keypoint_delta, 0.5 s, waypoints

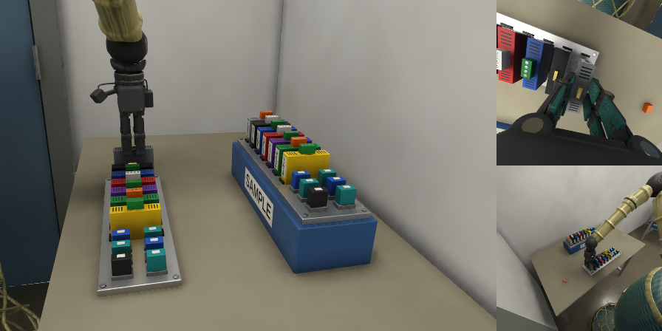R -256 332 939, 0 100 1, -32 -1 95, 25. Base. Camera 435, 2 37 93, 100 -5 0

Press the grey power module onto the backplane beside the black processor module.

R498509497489499524507499476 B500500499
